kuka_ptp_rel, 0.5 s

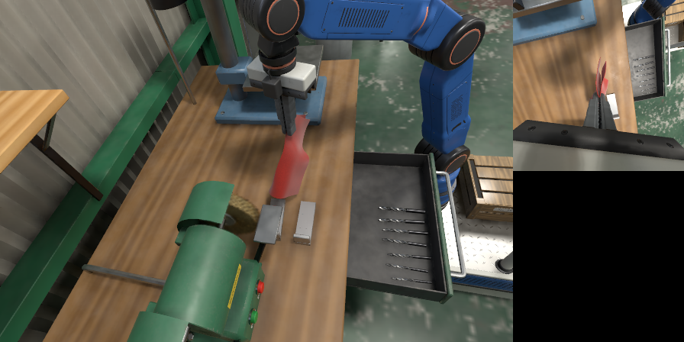R joints -39 14 53 0 112 -31, 752 317 414, 1 0 -100, -94 35 -1, 3. Camera 613 802 895, 30 -57 -77, -95 -23 -20

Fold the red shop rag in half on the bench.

PTP_REL {A1 6.61, A2 3.59, A3 0.27, A4 0.02, A5 -3.90, A6 -6.58}
GRIP(0.0)
